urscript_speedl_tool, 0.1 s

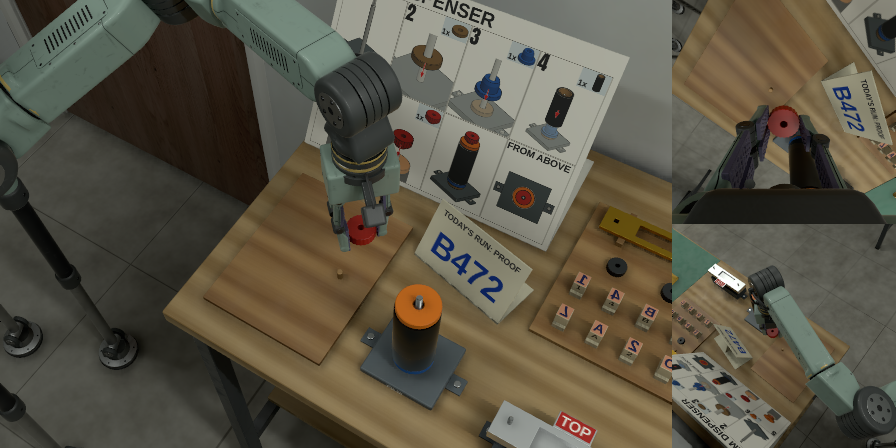R 0 850 560, 0 100 0, 98 0 19, 38. Camera 1005, -3 83 55, 100 4 0

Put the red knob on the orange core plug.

speedl(in_tool([-0.010, -0.004, -0.051, 0.00, 0.00, -0.73]), a=5)
rq_move(191)
